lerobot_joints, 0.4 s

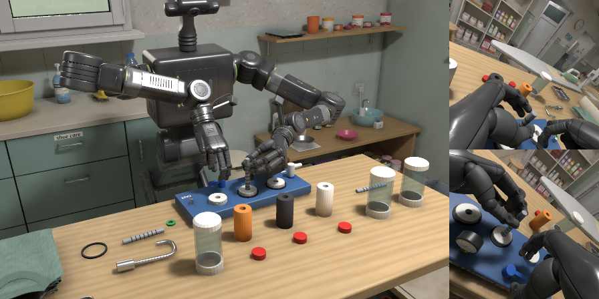R joints 117 32 -112 123 -118 73 -82, 451 -81 79, 0 0 -100, 100 -1 0, 47, tips 15 15 124, 24 76 125, 6 78 125, -10 40 66, -21 39 60. L joints 62 42 -68 111 41 -24 106, 515 -18 112, 0 -95 -31, -100 0 0, 17, tips 15 -30 124, 24 -63 125, 7 -63 125, -10 -40 66, -21 -40 60. Torso joints 244. Camera 1400 -473 576, -85 37 -39, 41 91 -3
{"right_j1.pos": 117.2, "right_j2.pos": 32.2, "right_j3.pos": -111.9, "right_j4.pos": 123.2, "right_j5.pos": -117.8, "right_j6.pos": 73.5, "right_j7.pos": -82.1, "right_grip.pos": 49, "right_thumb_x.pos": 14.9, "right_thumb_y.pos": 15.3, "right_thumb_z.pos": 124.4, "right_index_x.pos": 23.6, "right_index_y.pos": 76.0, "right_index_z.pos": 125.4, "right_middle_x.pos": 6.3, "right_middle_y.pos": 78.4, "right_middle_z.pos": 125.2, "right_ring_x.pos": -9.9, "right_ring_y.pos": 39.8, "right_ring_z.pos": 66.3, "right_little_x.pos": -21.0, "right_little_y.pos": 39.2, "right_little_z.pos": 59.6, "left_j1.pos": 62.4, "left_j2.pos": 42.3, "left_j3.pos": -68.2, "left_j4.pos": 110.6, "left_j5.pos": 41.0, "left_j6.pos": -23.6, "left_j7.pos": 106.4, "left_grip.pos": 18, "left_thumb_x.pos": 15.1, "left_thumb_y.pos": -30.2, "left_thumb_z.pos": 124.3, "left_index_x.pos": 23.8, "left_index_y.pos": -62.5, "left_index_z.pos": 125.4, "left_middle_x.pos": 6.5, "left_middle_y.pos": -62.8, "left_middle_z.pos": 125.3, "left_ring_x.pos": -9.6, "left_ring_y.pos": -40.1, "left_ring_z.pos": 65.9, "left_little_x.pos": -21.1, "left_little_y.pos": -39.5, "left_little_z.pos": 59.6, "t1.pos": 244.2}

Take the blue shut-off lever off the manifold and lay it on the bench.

{"right_j1.pos": 113.5, "right_j2.pos": 30.1, "right_j3.pos": -113.5, "right_j4.pos": 122.9, "right_j5.pos": -122.6, "right_j6.pos": 73.1, "right_j7.pos": -79.0, "right_grip.pos": 40, "right_thumb_x.pos": 15.0, "right_thumb_y.pos": 23.0, "right_thumb_z.pos": 123.5, "right_index_x.pos": 23.6, "right_index_y.pos": 70.9, "right_index_z.pos": 124.4, "right_middle_x.pos": 6.3, "right_middle_y.pos": 72.0, "right_middle_z.pos": 124.2, "right_ring_x.pos": -9.9, "right_ring_y.pos": 40.8, "right_ring_z.pos": 64.3, "right_little_x.pos": -21.6, "right_little_y.pos": 39.3, "right_little_z.pos": 59.1, "left_j1.pos": 62.4, "left_j2.pos": 42.2, "left_j3.pos": -68.2, "left_j4.pos": 110.6, "left_j5.pos": 40.9, "left_j6.pos": -23.6, "left_j7.pos": 106.4, "left_grip.pos": 0, "left_thumb_x.pos": 15.2, "left_thumb_y.pos": -36.5, "left_thumb_z.pos": 124.3, "left_index_x.pos": 23.8, "left_index_y.pos": -54.8, "left_index_z.pos": 125.5, "left_middle_x.pos": 6.5, "left_middle_y.pos": -54.9, "left_middle_z.pos": 125.3, "left_ring_x.pos": -9.6, "left_ring_y.pos": -40.1, "left_ring_z.pos": 65.9, "left_little_x.pos": -21.0, "left_little_y.pos": -39.6, "left_little_z.pos": 59.6, "t1.pos": 244.2}
